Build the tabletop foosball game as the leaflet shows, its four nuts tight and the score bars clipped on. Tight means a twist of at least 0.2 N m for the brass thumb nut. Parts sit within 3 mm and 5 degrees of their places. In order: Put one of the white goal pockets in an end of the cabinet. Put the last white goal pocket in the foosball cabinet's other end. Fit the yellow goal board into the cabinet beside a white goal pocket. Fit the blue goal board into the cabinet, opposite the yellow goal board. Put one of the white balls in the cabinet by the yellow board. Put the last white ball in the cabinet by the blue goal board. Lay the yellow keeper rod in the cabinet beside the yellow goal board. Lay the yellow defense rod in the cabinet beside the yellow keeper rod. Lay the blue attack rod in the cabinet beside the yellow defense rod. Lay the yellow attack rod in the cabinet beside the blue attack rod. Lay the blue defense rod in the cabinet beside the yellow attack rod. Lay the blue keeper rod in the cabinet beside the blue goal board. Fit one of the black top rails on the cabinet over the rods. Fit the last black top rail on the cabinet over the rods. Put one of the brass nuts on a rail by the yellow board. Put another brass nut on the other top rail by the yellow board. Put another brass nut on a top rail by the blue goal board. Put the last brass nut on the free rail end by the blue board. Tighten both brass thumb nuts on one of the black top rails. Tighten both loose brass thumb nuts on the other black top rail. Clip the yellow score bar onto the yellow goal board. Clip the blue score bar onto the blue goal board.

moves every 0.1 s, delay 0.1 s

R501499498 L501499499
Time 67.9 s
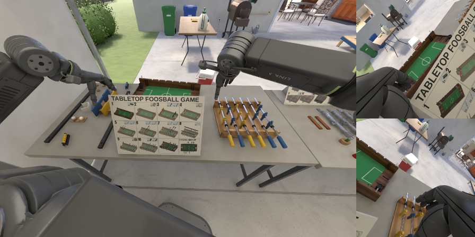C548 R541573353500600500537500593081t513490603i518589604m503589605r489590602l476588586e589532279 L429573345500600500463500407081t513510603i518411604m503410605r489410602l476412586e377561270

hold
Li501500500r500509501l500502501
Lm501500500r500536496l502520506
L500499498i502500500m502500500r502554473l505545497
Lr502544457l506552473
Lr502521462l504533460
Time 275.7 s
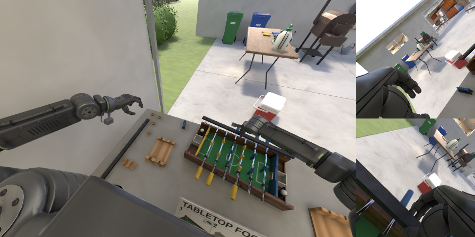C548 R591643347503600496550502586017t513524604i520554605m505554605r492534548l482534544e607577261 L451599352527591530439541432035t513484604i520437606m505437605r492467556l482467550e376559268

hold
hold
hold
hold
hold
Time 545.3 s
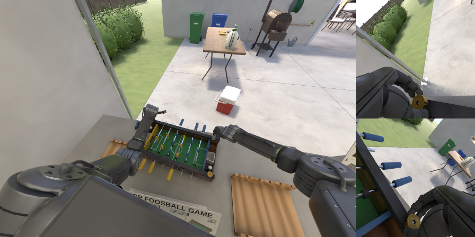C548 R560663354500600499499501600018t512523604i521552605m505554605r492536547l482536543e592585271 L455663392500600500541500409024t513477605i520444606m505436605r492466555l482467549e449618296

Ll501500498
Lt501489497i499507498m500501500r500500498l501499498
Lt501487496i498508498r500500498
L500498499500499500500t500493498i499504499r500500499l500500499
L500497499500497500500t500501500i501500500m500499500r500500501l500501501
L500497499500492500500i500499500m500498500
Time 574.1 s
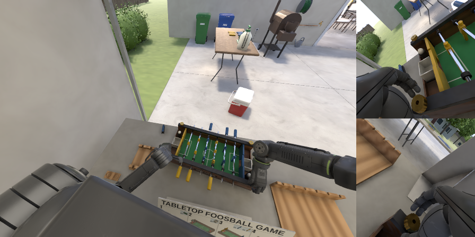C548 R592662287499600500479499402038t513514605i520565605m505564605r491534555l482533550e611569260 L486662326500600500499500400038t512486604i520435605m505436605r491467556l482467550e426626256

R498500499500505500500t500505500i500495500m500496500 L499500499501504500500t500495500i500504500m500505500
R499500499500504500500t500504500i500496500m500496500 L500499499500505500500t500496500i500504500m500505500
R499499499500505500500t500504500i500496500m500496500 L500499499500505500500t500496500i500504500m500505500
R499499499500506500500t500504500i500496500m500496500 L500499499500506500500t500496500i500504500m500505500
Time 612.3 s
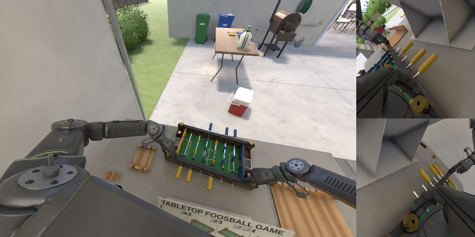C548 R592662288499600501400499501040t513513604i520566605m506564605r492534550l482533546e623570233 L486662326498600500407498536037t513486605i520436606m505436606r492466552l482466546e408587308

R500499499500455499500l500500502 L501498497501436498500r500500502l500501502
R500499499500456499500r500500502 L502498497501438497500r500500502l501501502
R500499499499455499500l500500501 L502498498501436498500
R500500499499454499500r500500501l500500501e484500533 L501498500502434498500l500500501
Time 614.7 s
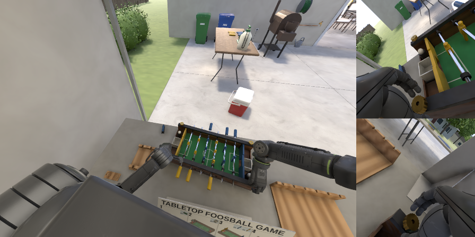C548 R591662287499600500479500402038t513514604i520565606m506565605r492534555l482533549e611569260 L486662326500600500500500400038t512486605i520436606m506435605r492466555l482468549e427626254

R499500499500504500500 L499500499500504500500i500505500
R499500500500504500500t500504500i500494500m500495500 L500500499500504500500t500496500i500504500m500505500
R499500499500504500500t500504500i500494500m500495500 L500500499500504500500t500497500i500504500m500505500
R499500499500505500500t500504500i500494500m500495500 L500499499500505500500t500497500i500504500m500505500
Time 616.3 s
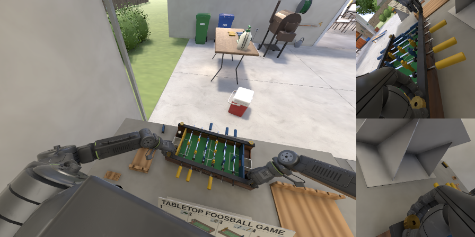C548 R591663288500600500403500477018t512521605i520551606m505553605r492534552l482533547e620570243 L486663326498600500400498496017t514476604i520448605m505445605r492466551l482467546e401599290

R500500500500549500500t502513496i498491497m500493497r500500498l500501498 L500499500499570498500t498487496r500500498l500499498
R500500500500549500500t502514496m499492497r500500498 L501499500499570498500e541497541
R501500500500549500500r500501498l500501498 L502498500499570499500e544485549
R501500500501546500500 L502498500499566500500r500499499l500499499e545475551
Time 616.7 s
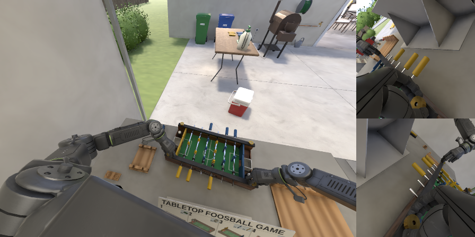C548 R591663288500600500405501531018t512521604i520551606m505553605r492534549l482534545e624568232 L486663326500600501426499567017t514476604i520448605m505445605r492467549l482466544e411599301

R501500499501533501500m500493497r500501499e504495480 L501498500499548500500
R501499499501518501500
hold
Ri498490496r499501499l500501499 Lt496485495r500499499
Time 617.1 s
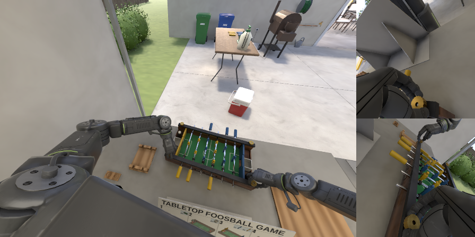C548 R591663288500600500422500563018t513521604i520551606m505552605r492535548l482535543e625566225 L486662326500600500467500594017t515476604i520448605m505446605r492466548l482465543e422593313

hold
hold
L501499499t496487496r500499499
hold
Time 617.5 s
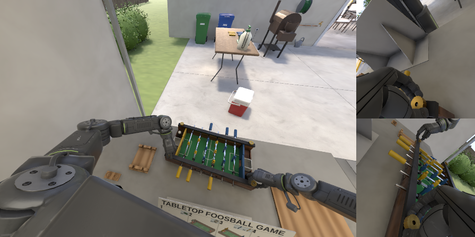C548 R592663288500600500423500563018t513521604i520550606m505552605r491536547l482535543e625566225 L486662326500600500468500595017t514476604i520448605m505445605r492465547l482465543e422593313

hold
hold
R501499499500497499500t500509498i499494498m500496498 L502499498500498500500t498492498i500502500m500504499
R500499499500494499500t500501500i500499500m500499500 L503498498500495500500t500499500i500501500m500501500e499496502
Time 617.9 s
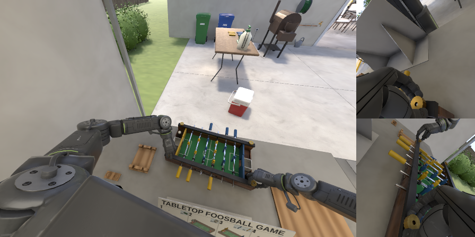C548 R591663288500600500423500563018t513521604i520551606m505553605r491536547l482536543e625566225 L485662326500600500468501595017t513476604i520448605m506445605r492464547l482465543e422593314

R500498499500487499500t500499500i500501500m500501500 L503497498500488500500t500501500i500499500m500499500e494490503
R500498499500479500500t500498500i500501500m500501500 L502497499501480500500t500501500i500498500m500498500
R500498499500469500500t500498500i500502500m500502500 L501498499500464500500t499501500i500497500m500497500
R500498498500461500500t500498500i500502500m500503500 L501498499500449500500t499501500i500497500m500497500e466491484
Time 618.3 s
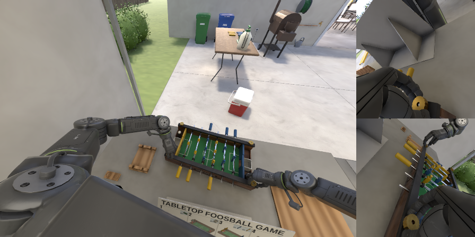C548 R591662288500600500414500551022t513519605i521553606m505554606r491536547l482536543e625567226 L486662326500600500455500589022t514479605i520446605m506443605r492464547l482465543e420591314

R499498498500456500500t500494500i500510499m500508500r500500501l500499502 L500499499500438500500t499506499i500492500m500493500r500501502l500501502
R499498498500454500500t500494500i500513499m500509500r500499503l500499503e492505530 L499499499500433500500t500507499i500492500r500501503l501502503
R499498499500454500500t500497500i499510499r501497504l500499503 L498499500500433500500i500493500m500495500r500503504l500502504
R499498500500454500500i499503500r500499505l501498504 L499499499500434499500t500502500r500501505l500500503
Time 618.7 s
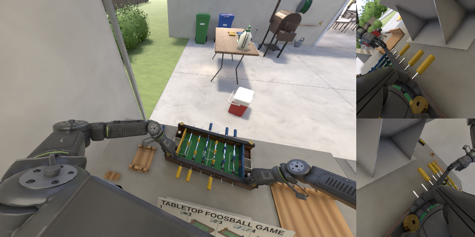C548 R591662287500600501400500505037t513514605i521564605m505563606r491535549l481535545e623570232 L486662326498600500409498541035t513485604i520438605m506437605r492465549l482467545e408587308

R500499499500455500500l500499503 L501498499501436498500l500500502
R500500499500456500500r500500502l500500502e486502535 L502498497501437498500
R500500499499456500500r500500502l500500501 L503498497501436498500r500500502l500500501e491529464
R500500499499455499500l501500501 L502498499502434498500l500500501
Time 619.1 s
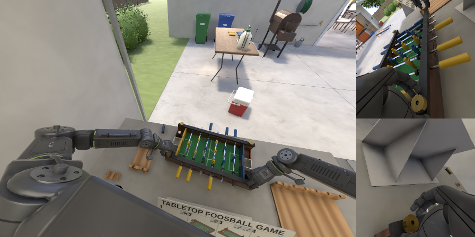C548 R591662287499600501410500456038t513514605i520565605m505564606r492534553l481534548e620571242 L486662325498600498404497472038t513486604i520436605m506435605r492466553l482467548e400586301

R500500499500454499500r500500502 L501498501503431498500r500500502l500500501
R500501499500453499500l500500501 L500498502503431499500l501500502
R500501499500461499500 L499499502503442500500
R500501499499472499500 L498499501502458500500
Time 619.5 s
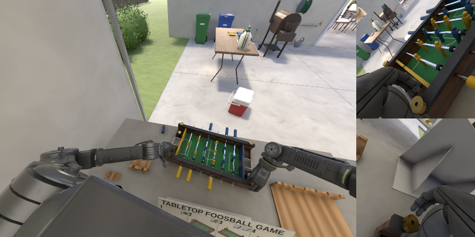C548 R591662287499600501443500418038t513514605i520565605m505564606r492534555l482533549e615571252 L487662326500600498448499414038t513486604i520436605m506435605r492466555l482467549e401600289

R500501499500481499500e492497515 L498500500502473501500
R499500499500487499500 L499500499501481501500
R499500499500488500500 L499500499501485501500
R499500499500489500500e495495509 L500500500501486500500
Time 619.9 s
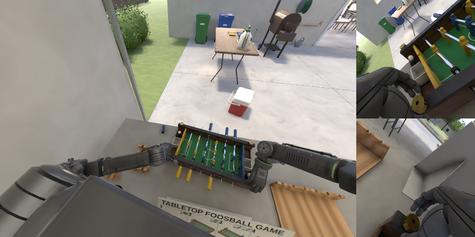C548 R591663287499600500463500407038t513514605i520565605m505564606r492534555l482533549e612570257 L486662326500600499479500402038t513486604i520436605m506435605r492466556l482467550e407610283

R500500499500489500500 L502499499501487500500
R500500499500489500500 L516494501502489497500e537538456
R500500499500490500500 L505498500501488499500e560552411
R500500499500493500500 L494502498499489501500e557544410
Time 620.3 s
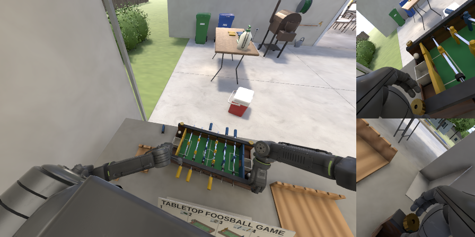C548 R591663287499600500475500403038t513514605i520565605m505564606r492534555l482533549e611569259 L490661326503600501492501400038t513486604i520436605m506435605r492466556l483467550e412615278

L484506496e536523439
hold
hold
L498501501501500501500
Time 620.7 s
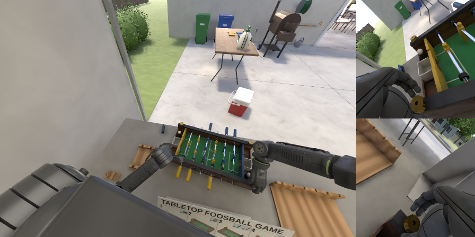C548 R591663288499600500480500402038t513514605i520565605m505564606r492534555l482533549e610569261 L486662326501600499500499400038t513486604i520436605m506435605r492466556l483467550e426626257

hold
hold
Rt500501500i500499500m500499500
R499499498500501500500t500505500i500495500m500494500 L499500498500501500500t500495500i500504500m500505500
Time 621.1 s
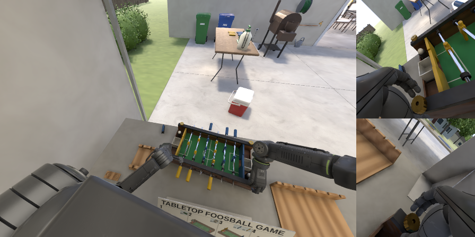C548 R591663287499600500480500402038t513514605i520565605m505564606r492534555l482533549e610569260 L486662326500600500500500400038t513486604i520436605m506435605r492466556l483467550e426626256

R499499499500503500500i500495500 L499500498500503500500
R499499499500504500500t500505500i500495500m500494500 L499500498500504500500i500504500m500505500
R500499499500504500500t500505500i500495500m500494500 L499500498500504500500t500497500i500504500m500505500
R500499499500504500500t500505500i500495500m500494500 L499500499500504500500t500497500i500504500m500505500
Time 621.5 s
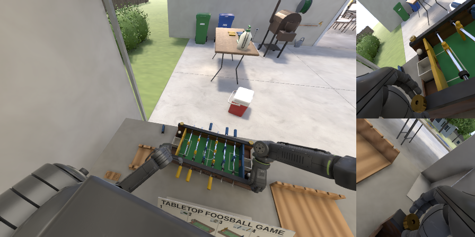C548 R591663287499600500477500403027t513519605i520559605m505558606r492534555l482533549e611569260 L486662326500600500497500400029t513481604i520440605m506441605r492466556l483467550e425626256

R500499499500505500500t499500500i500495500m500494500 L499500499500505500500i500504500m500502500
R500499499500506500500t500499500i500494500m500494500e500498500 L499499499500506500500t499497500i500504500m500500499
R500499499500510500500i500494500m500499500 L499499499500510500500t499497500i500502500
R500499500500521500500i500494500m500500499 L499500499500527500500t500496500i500499500m500499500
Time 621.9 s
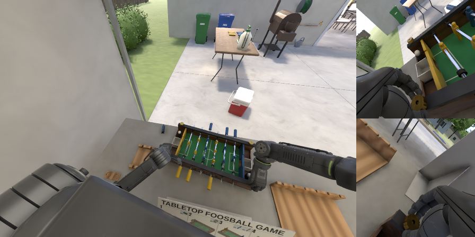C548 R591663287499600500471499404021t512519605i520553606m505552606r492534555l482533549e611569259 L486662326500600500492500400023t513478604i520443605m506442605r492466556l483467550e423625256

R500500500500533500500t501507499i500498499m500496498 L500500499500546500500t500496500
R499501500500543500500t501513497i499496498m500492497r500501498l501500499 L499500500500560500500
R499501500500547500500t502518495i498494497m499490496r500500497l501500498e514502476 L499499500499566499500i499503499m500502499
R499500500500548500500t502515496 L498499500499568499500t500493498i499506499m500505499r500500498l500500498
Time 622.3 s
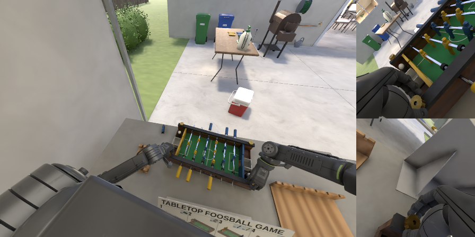C548 R591663288499600500439499421019t512521605i520551605m506552606r492534554l482533549e613570256 L487663326499600500445500416021t513476604i520442605m506441605r492466556l482467550e411618265

R500500500500548500500t501511497i499496498m499492497r500500498l501500498 L497498500499568499500t501487496i499508499m499507498
R500500500501549500500m500492497r500500498l500500498 L495498502499568499500r500500497l500500498
R500499500501549500500t500512497r500500498e515497467 L495498504499567498500t498487496i500504499m500506498l500500498
R500499500501549500500t500513497i499494499m500491497r500500498l500500498 L497497504499568498500i500504499m500507498r500500498e517486541
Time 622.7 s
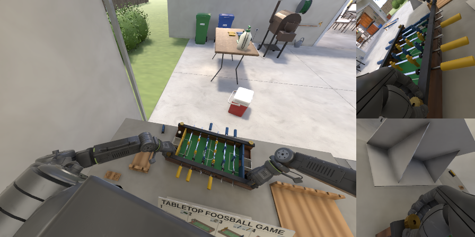C548 R592663288500600500407500464018t513521604i520552605m505552606r492534552l482533546e619570246 L486663325498600500402498478013t517472604i519449605m505444605r492466553l482467548e401601287

R500499500500549500500t500515496r500500498 L499497504499568498500t495490497r500500498l500500498
R500500501500548500500i499493498m500490496r500500498l500501498 L500497503499569498500t494490497r500500498
R500500501500548500500t501515496r500501498 L501497503499570498500r500500498l500499498e542500538
R500500501501548500500 L502497502499570498500e545488546
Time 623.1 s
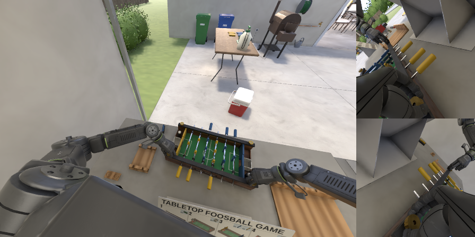C548 R592663288501600500402501518018t512521604i520551605m505552606r492534549l482534544e623568236 L485663326499600500414499551013t517472604i520449605m505444605r492466551l482467546e407598299

R500499500501546501500e506495471 L503497502500566499500t493489496r500500498l500499498e545478549
R500499500501534501500 L503497502500548500500
Ri499495498r500501499l500501499 L503497501500527500500t491488496i499502499m500505498r499499498l500499498
hold
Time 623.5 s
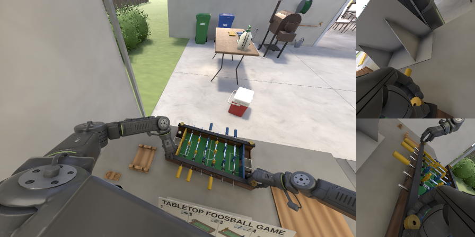C548 R592663288500600500420500561018t512521604i520550605m506552606r492534548l482534544e625567226 L485663325500600500464500593012t518473604i520450604m505445605r492466549l482465544e420594312

hold
Lt490488496r500499499
Rt501515496i499496499m499491496r499501499 L505497499500501500500
Rt501516496i499495499
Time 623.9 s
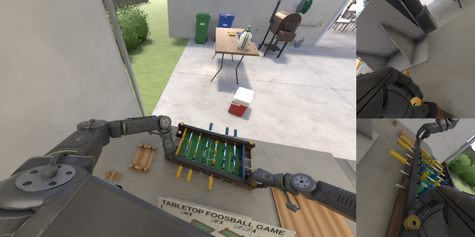C548 R592663288500600500422500563018t512521604i520550605m506552606r492535547l482535543e625566225 L485663326500600500468500595013t518473604i519450604m505445605r491465547l482465543e422593313

hold
L501499499500500500500
hold
L501499499
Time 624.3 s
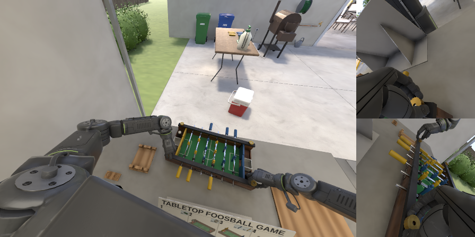C548 R591663288500600500422500563018t512521605i520550605m505552606r491536547l482535543e625566225 L485663325499600500469500595013t516473604i519450604m505445605r492465547l482465543e422593313

hold
hold
L500499499500500500500
hold
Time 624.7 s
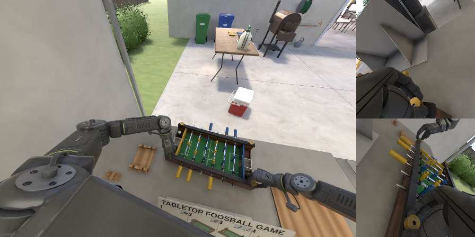C548 R591663288500600500422500563018t513521605i520550605m505552606r491536547l482535543e625566225 L484663326499600500468500595013t515473604i519450604m505444605r492465547l482465543e422593313

hold
hold
hold
L500499499
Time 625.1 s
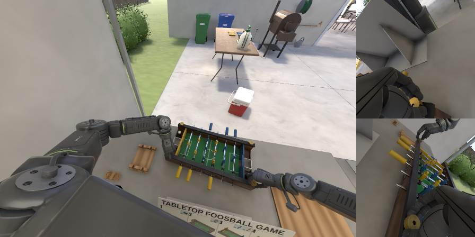C548 R591663288500600500422500563018t513521605i520550605m505552606r491536547l482535543e625566225 L484663326499600499468500595013t513473604i519451604m505444605r492465547l482465543e421593313

Lt495489495i501500500m501507497r500499500
hold
Lt496490496i500501499
hold
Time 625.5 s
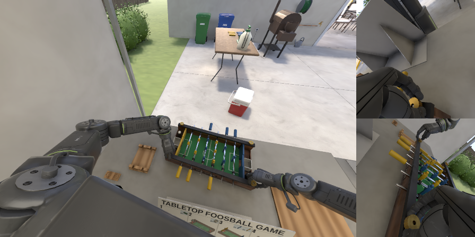C548 R591663288500600500422500563018t513521605i520551605m505552606r491536547l482535543e625566225 L484663326499600499468500595013t511473604i520451604m506443605r492464547l482465543e421593313

R501499499500499500500t500508498i499497499m500495498 L503498499500499500500t499494499i500501500m499504499
R501499499500497500500t501500500i500499500m500499500 L506497498501497499500t501500500i500499501m499500500
R500498499500492500500t500499500i500501500m500501500 L508496499501492499500t500501500i500498501m500499500e499493504
R500498499500484500500t500498500i500501500m500501500 L506496499501485499500i500497500m500498500e493487505
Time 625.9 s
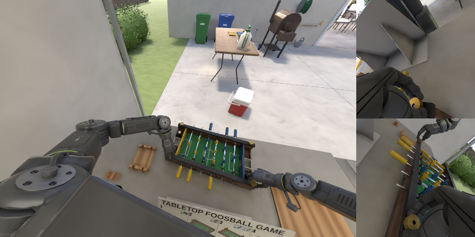C548 R591663288500600500421500561020t513520605i521552606m505553606r491536547l482535543e625566225 L485663326500600500467500594016t513475604i520451604m506443605r492464547l482465543e421593313

R500498499500472500500t499498500i500502500m500502500 L504496499500476500500t498500499i500497500m500497500e486484502
R501498498500456500500t499498500i500503500m500503500 L503496499500467500500t497500499i500497500m500497500e479489494
R500498499500444500500t500493499i500511499m500510499r500499503l500498502 L502496500500461500500t498508499i500489501m500492500r500502502l500501503e474494487
R499498499500437500500t500494500i500512499m500510499l500499502 L501498500500458499500t499509500i500487501m500494500r500502503
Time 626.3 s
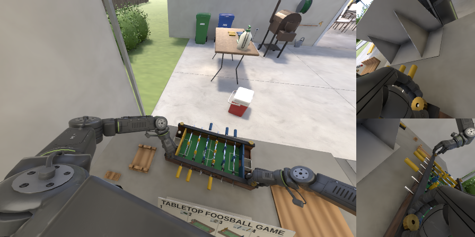C548 R591662288500600501405500531025t512517605i521555606m505556606r491536547l482535543e624568228 L486662325499600500442500582023t512479604i520447604m506440605r492464547l482465543e417589314

R499498500500435500500t500497500i499509500r500498506l501498505e484508549 L500499499500458499500t500509500i500490501m499497500r500501505l501502505
R499498499500434500500i499503500l501499503 L499499499500457499500t501503500i500496500r500501504l500500503
R499499499499434500500t500501500r500500503 L499499499500457499500t501500500
R500501498499434499500t500501500r500500502l500500501e478502546 L499500499500457499500r500500502l500500501
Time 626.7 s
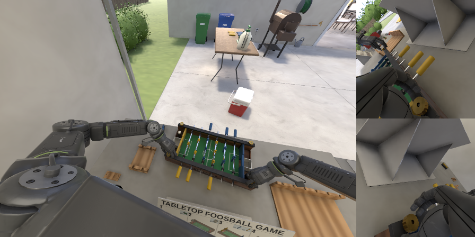C548 R591662287499600501408500460039t513513605i520565605m505565605r491534553l482533547e620571241 L486662326499600500411499546039t512487604i520435605m505435605r492466552l482466548e408587308

R500501499499434499500l500500501 L500501499500457499500r500500502l500500501
R500501499500434499500r500500502l500500501e477490543 L500502499501457500500
R500500499500445499500l500500501 L501501498501465499500r500500502l500500501
R500500499499464499500l500500501 L501499498501478499500l501501502
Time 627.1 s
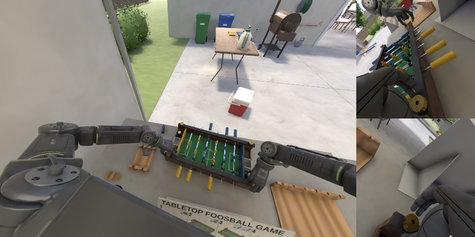C548 R591663287498600501451500413038t513514605i520565605m505565605r491534554l482533548e614571254 L486662326499600499400499505038t512486604i520435605m505435605r492466554l482466548e402585304

Rl500500501
Ll500501501
Rl501500501
hold
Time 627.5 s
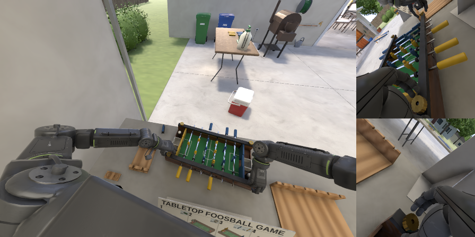C548 R591663287499600499480499402038t513514605i520565605m505565605r491534555l482533549e611569260 L486662326500600500401500486038t512486604i520435605m505435605r492466556l482467550e400586301

Rt500503500i500498500m500497500 Lt500498500i500502500m500502500
R500499499501501500500t500505500i500496500m500495500 L499500499500501500500t500495500i500504500m500505500
R501499499501503500500t500505500i500496500m500495500 L499500499500502500500
R501499499501504500500t500505500i500496500m500495500 L499500499500503500500t500496500i500504500m500504500
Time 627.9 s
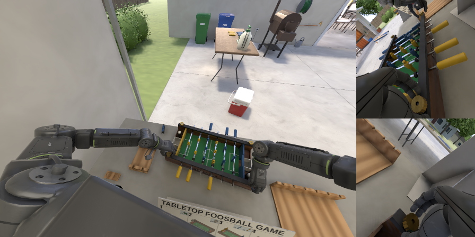C548 R591663287499600500479500402032t513517605i520562605m505561605r491534555l482533550e611569260 L486662325500600500401500486033t512484604i520438605m505438605r492466556l482467550e400586301

R501499498500504500500t500504500i500496500m500495500 L500500499500504500500t500497500i500504500m500504500
R500499498500504500500t500504500i500496500m500495500 L500500499500504500500t500497500i500504500m500504500
R500499499500504500500t500505500i500496500m500495500 L500500500500504500500t500497500i500504500m500504500
R500500499500504500500t500500499i500496500m500495500 L500500500500504500500t500496500i500504500m501500500
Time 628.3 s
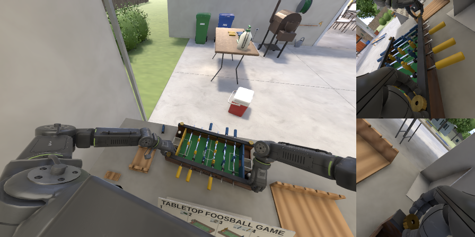C548 R591662287499600500475500403023t513521605i520557605m505555605r491534555l482533550e611569259 L486662326500600500400500490025t513480604i520443605m505443605r492466556l482467550e400585302

R500500499500504500500t500499500i500496500m500495500e499499502 L500500499500504500500i500504500m500499500
R500500499500506500500i500496501m500500499 Lt500496500i500499500
R500500499500511500500i500496500 L499500499500503500500t500501500i499500500m500501500
R500500500500527500500t501505499i500499499m500497499 Lt501496499i500502499m500503499r500500499l501500499
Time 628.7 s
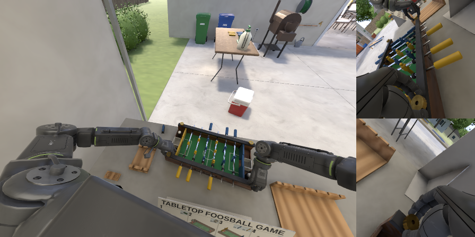C548 R592662287499600500470500405022t512519605i520554606m505553605r491534555l482533550e611569259 L486662326500600500400500494021t513477604i520444605m505442605r492466556l482467550e401585303

R499500500500545500500t501510498i499497498m500494499r500500498l500500499e512504480 Lt501495499i500504499m500504499r500500497l501500498
R500500499500559500500l500500498 L500499499
R500499499500565500500t502510498i499496499m500494498r500500497 Lt500494499m500504499l501500498
R500499499500568500500t502511498i499495499l501500498e521499457 Lt500492498i499504499m500504499r500500498l500500498
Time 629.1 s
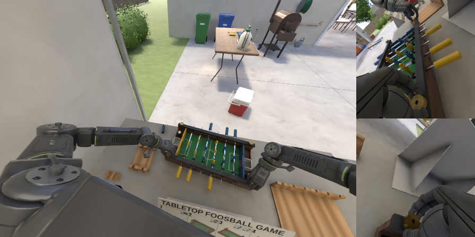C548 R591663287500600500436500424019t512521604i520553605m505552605r491534554l482533549e615570253 L486663326500600500400500496020t513476604i520445605m505443605r492466553l482467549e401585303

R500499499500568500500t502513497i499494498m500493497r500500498l501500498 Li499505499m500505498r500500498
R500499499501568500500t503514496r500500498 Lt500491497i499506499m500506498r500500498l500500498
R500499498501568500500t503515496m499492497r500500498l500500498 Lr500500498
R500498498501568501500r500500498l500500498 Lt501490497r500500498l501499498
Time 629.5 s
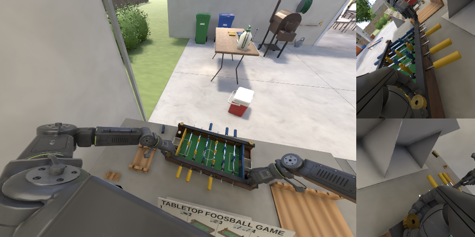C548 R591663288501600500400501498018t511522604i519553605m506552605r491534551l483533546e621569239 L486663326500600500400500496018t513475604i520445605m506443605r492467551l482467546e401585303

R500498498501565501500r500500498 Lr500500498
R499498498501547501500r500501498l500501498 Lr500499498l500499498
Lt501489497
R498498498501510501500 Li499506498m499506498
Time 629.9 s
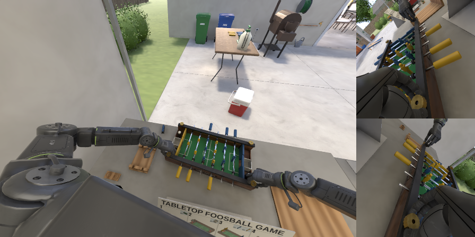C548 R592663288501600500419501559018t512522604i519553605m504552605r492534549l482534544e625567226 L486663326500600500400500496018t513475604i520446605m506444605r492466549l482466544e401585303

Ri500493498m500491496r500501498l500501499 Lr499499499l500499499
Lt501488497
Lm500506498
R499499499 Lr500499499
hold
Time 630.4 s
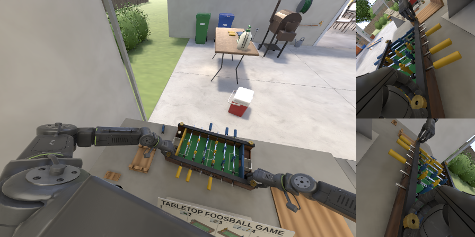C548 R591663288500600501422500563018t512522604i520553605m504552605r492535547l482535543e625567224 L486663326500600500400500496018t513476604i520446605m505444605r491465547l482465543e401585303

hold
hold
R499499499
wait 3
R499499499500498500500t502510498i499496499m500494497
R499498498500495500500t501503499i500499499m500498499 Lt501487496r500499500
R499498498500488500500t500499500i500501500m500501500 Li499506498
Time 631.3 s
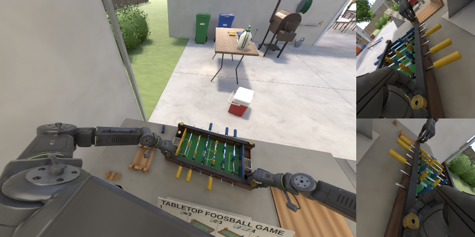C548 R592663288500600501422500563018t512522604i520553605m504551605r492535547l482535543e625567224 L486663326500600500400500496018t513475604i520446605m505444605r492464547l482465543e401585303

R499497498500479500500t500499500i500501500m500501500 Li499507498m500507498
R499497498500464500500t500498500i500502500m500502500
R499497498500450500500t500498500i500502500m500502500e493508529
R499498499500440500500t500494500i500506500m500508500r500500501l500500501
